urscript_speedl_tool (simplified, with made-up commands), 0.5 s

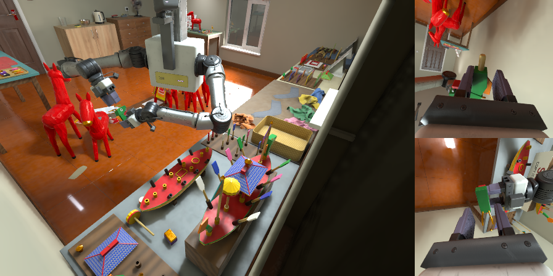R -442 476 872, 48 87 -13, 84 -50 -23, 41. L -388 568 835, -84 50 22, -20 10 -97, 38. Base. Camera 1552, 3 62 79, 100 -4 0

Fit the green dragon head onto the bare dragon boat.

right: speedl(in_tool([0.000, 0.000, 0.000, 0.00, 0.00, 0.00]), a=5)
right: rq_move(144)
left: speedl(in_tool([0.000, 0.000, 0.000, 0.00, 0.00, 0.00]), a=5)
left: rq_move(177)
set_base([0.014, 0.039, 0.151])
